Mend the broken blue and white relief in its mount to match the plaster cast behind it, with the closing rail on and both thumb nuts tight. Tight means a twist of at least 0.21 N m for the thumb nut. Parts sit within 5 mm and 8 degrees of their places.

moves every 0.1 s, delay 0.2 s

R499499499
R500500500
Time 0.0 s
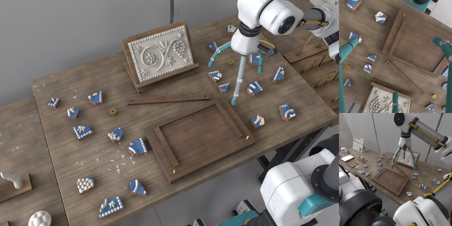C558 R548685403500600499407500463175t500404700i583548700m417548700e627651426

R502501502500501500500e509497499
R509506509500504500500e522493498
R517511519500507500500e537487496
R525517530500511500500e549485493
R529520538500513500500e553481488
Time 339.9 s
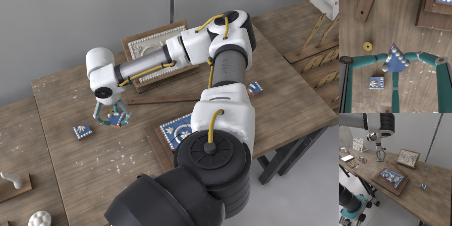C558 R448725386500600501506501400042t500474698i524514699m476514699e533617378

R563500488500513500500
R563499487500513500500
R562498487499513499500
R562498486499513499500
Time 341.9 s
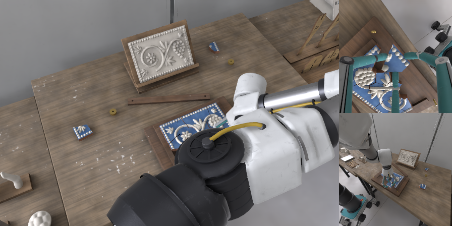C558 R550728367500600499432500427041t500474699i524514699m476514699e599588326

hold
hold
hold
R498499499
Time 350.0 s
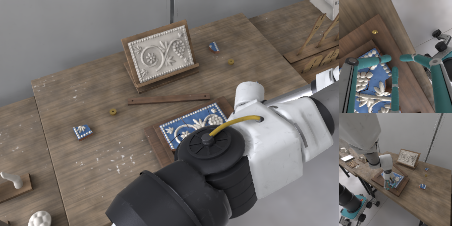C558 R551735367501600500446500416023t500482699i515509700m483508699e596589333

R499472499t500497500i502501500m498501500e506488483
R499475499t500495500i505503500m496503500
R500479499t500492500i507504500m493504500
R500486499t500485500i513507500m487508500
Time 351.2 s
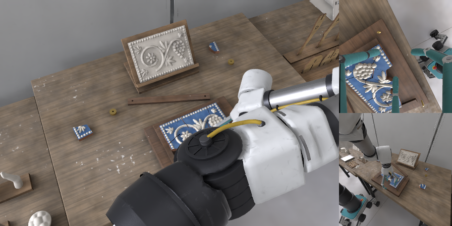C558 R551722366501600500446500416079t500454699i540523700m460523700e599582324

R461501505500495500500t500499500i501501500
R446501507500494500500m499500500
R439501509500494500500
R436500508500493500500
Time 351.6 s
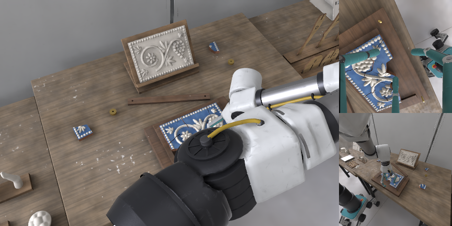C558 R543722367501600500449500414080t500453699i540523700m460523700e597584328

R436500507500493500500t500499500i501500500
R436500507500493500500
R436501508500493500500
R436501508500493500500
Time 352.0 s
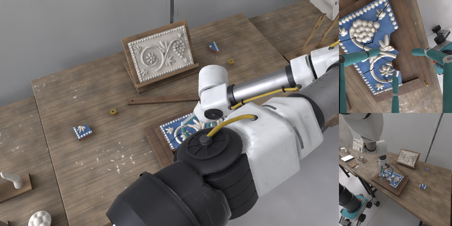C558 R521723370501600500456500410081t500453699i541524700m459523699e590593342

R436500508501493500500t500499500i501501500m499501500
R436499508501493501500
R437499508500493501500e457521534
R437498508500493500500
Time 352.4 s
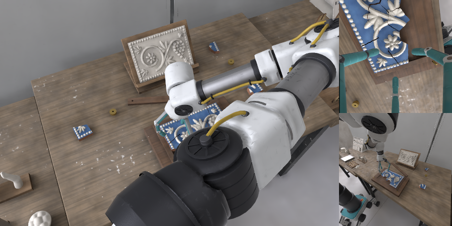C558 R499723373501600500464500407083t500452699i541524700m459524699e578603356

R439499508500493500500t500499500i501500500m499501500
R438499508501493500500
R438500508500493500500
R438498508500493500500
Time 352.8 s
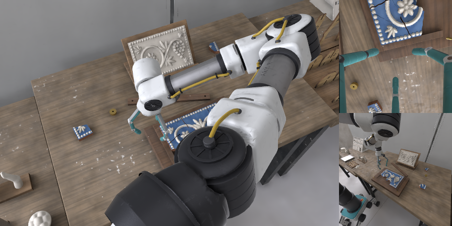C558 R478724376501600500472500404084t500451699i542524700m458524699e562610368

R438498507500493500500t500499500i501501500m499500500
R438498507501493501500
R438499507501494501500
R437500507501494501500e443508511
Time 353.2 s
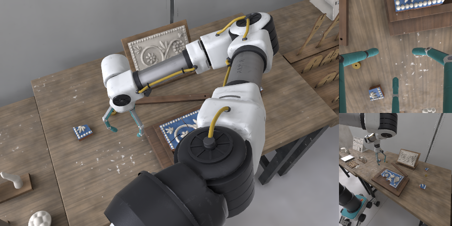C558 R456724379501600499480500402086t500450699i543524700m458525699e543616375

R436502508500493500500m499501500
R436505507500493500500
R438508507500493500500
R443513506501494501500
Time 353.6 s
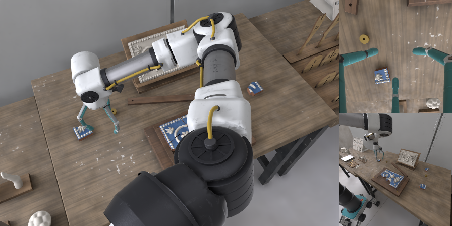C558 R434724382501600500488500401087t500450699i543525700m457525699e523619379

R451517505501495501500
R465514503501496501500
R479509501
hold
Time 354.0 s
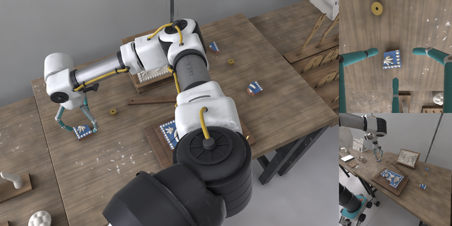C558 R415729384501600499495499400087t500450699i543525700m457525699e502624378

R497500499
hold
hold
hold
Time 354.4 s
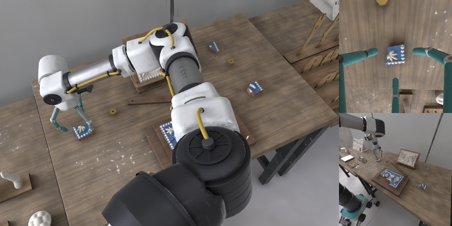C558 R411731385501600500496500400087t500450699i543525700m457525699e497625377

hold
hold
R501499498
R502498498
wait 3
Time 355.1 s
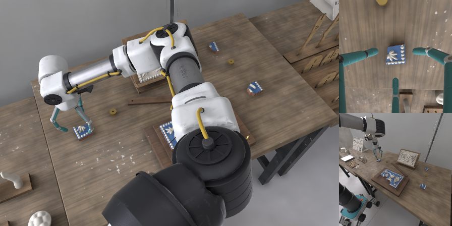C558 R411731385500600500496500400087t500450699i543525700m457525699e497625377

R499501499t500501500i499499500m501499500
R499504499t500503500i498499500m502498500
R500509498t500502500i497498500m503498500
R500514498t500507499i491495499m509495499
R500518498t500503500i497498500m503498500e494507497
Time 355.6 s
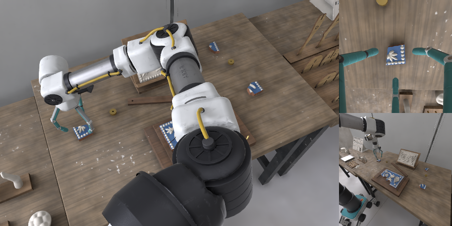C558 R411732385500600500496500400085t500451699i542524700m457525699e497626377

R500520499t500507499i493496499m507496499
R500520499t500499501i502501501m498501501
R500519499i502501500
R500514499
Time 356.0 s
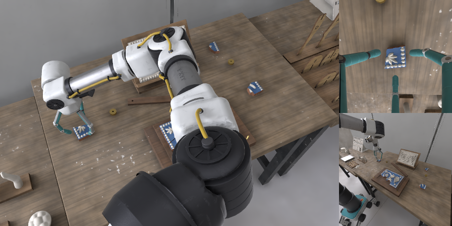C558 R411738385501600500496500400072t500457699i536521699m463521699e495628376

R500509499m499501500
hold
hold
hold
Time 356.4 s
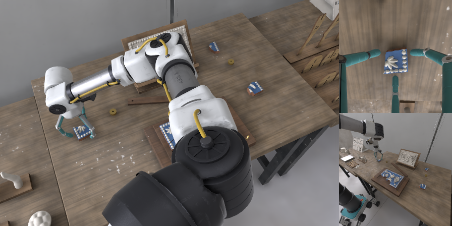C558 R411743385500600500496500400076t500455700i538522699m462522700e494631375

Rt500505500i496498500m504497500
hold
Rt500505500i496498500m504497500
Rt500505500i496498500m505498500
Rt500505500i496498500m505498500
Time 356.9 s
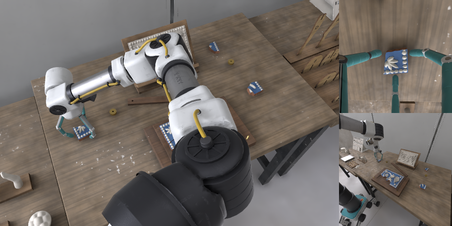C558 R411744385500600500496500400069t500459700i536521699m464520700e494631375

Rt500506500i496498500m505498500
Rt500506500i496497500m505497500
Rt500506500i500499500m505497500
R500499499t500506500i501500500m500499500
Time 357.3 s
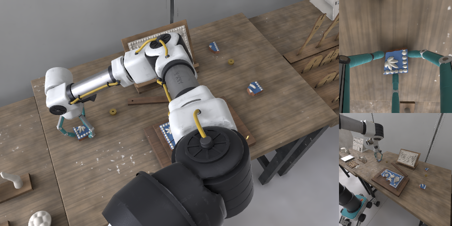C558 R411744385500600500496500400058t500465700i532519699m470518700e494631375

Rt500505499i494497499m506496499
Rt500510497i484491497m514492496
Rt500515495i476486494m523487493
Rt500516495
hold
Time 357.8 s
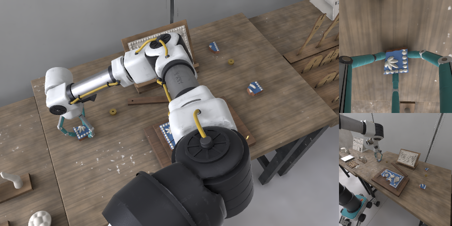C558 R411744385500600500496500400052t500470699i530518699m472516700e494631375

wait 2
R501494498i478486493
R502488498
R507474497
R514462495
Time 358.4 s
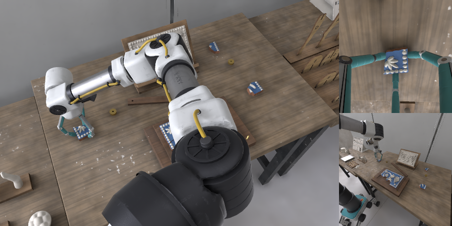C558 R411744385500600500496500400051t500471699i529518699m473516699e494631375

R524457491
R535462487
R545474485500501499500e546482507
R552486484i479485494m522489494
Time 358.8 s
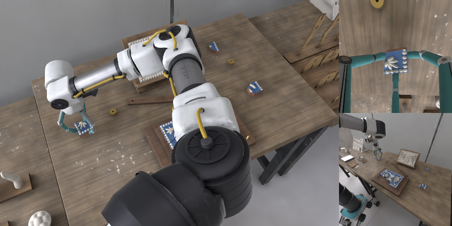C558 R415733384500600500496500400051t500471699i529518699m473516699e501626378

R557494483499502499500
R559497482499502500500
R559498482499502500500
R558497483500502500500
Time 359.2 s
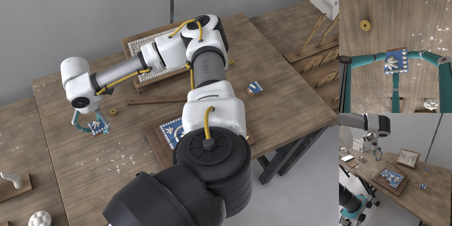C558 R432727379500600501495501400050t500471699i530517699m473516699e518621379

R557496483500502499500
R558496483500502499500
R558496482500502499500
R559497481
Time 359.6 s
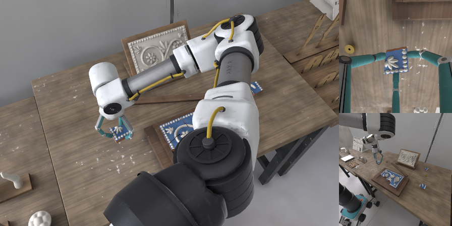C558 R453726374500600500492500400050t500470699i530517699m474516699e538619377

R558496480500502500500
R558497480
R558497481499502500500
R559498481499502499500t500515497i478487493m520489494
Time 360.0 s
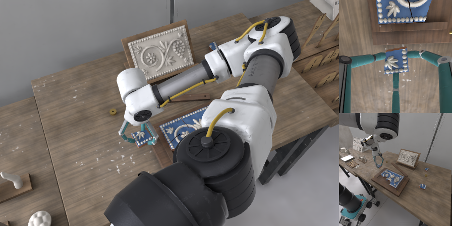C558 R473726368501600501490501400050t500470699i530517699m474516699e556614370

R559499482
R559500482500502499500
R557505483
R552509483500502500500
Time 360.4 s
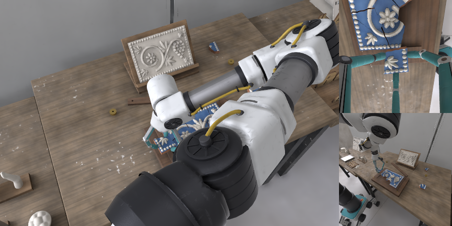C558 R493725363501600500488500401050t500470699i530517699m474516699e573607360

R538509488
R524506492
R510502496
hold
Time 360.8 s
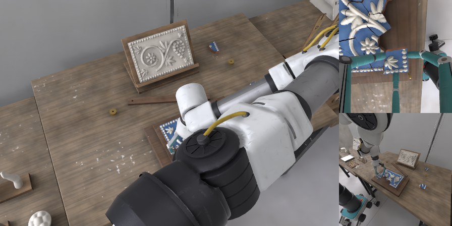C558 R512728358501600500486500401050t500470699i530517699m474516699e584599350

hold
R500499498
hold
R500500499
R499505500500501500500
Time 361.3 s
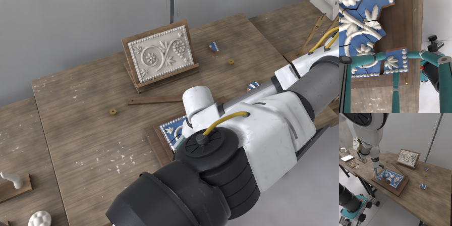C558 R515729357501600500486500401050t500470699i530517699m474516699e585598349

R498511500500502500500
R497514500
R498514500
R498511500t501515497i478486493m520489494
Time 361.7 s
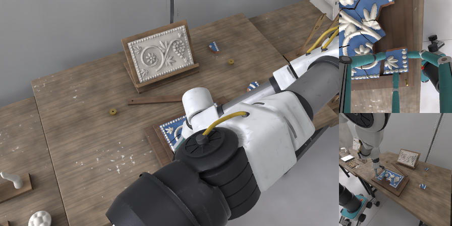C558 R514731357501600500485500401050t500470699i530517699m474516699e584599350

R500509499
R499506499
R500504499
hold
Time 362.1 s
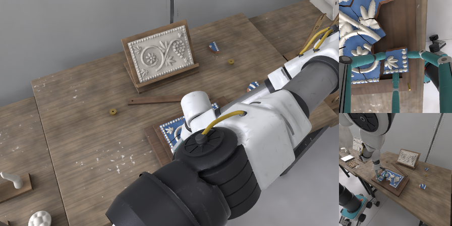C558 R514736358501600500484500401050t500470699i529517699m474516699e582602352

R501500499t501511498i483489496m515492496
Rt500504499i494496499m505497499
Rt500499500i501500500m499500500
Rt500499500i501501500m499501500
Rt500498500i502501500m499501500
Rt500498500i502501500m499501500
Rt500493500i505502500m495503500
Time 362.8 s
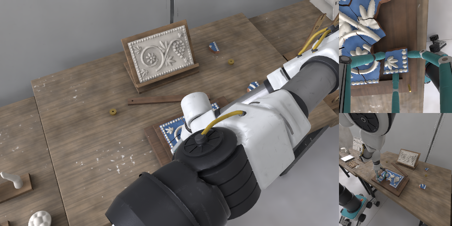C558 R514737358501600500484500401055t500468699i531519699m471517699e582602352

Ri504502500m494503500
Ri501500500m496502500
hold
hold
hold
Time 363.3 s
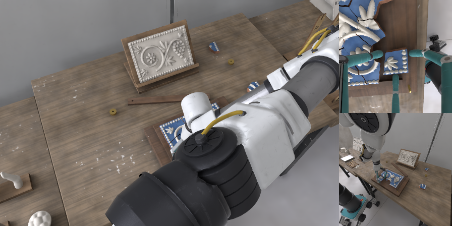C558 R514737358501600500484500401066t500461699i535520699m466520699e582602352

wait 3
R500495498
R500490498
R500484498
R499482499
R499482499
R501485499500499500500t500502500i498499500m502498500
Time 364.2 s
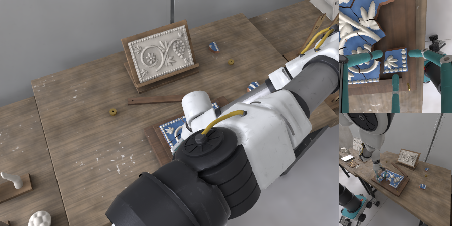C558 R514734358501600500484500401066t500461699i534520699m466520699e583601351

R507490496500494500500t500503500i496498500m504497500e510494489
R513495494500488500500t500508499i490494498m510494498
R519498491500484500500t500503500i497498500m503498500
R521498491500482500500t500503500i496498500m504498500
